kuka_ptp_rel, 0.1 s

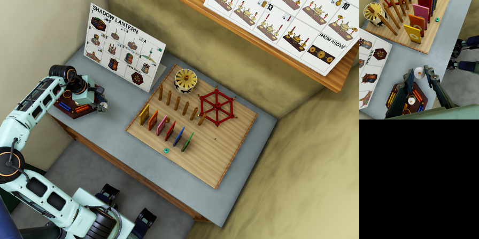R joints -92 47 -69 95 27 65 74, 430 298 210, 19 -27 -94, -81 -59 1, 34. Torso joints 375. Base. Camera 153 -121 1321, 34 8 -93, 52 -84 12

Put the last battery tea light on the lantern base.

PTP_REL {A1 -0.85, A2 1.61, A3 1.12, A4 -3.46, A5 0.48, A6 2.27, A7 3.32}
GRIP(24.2)
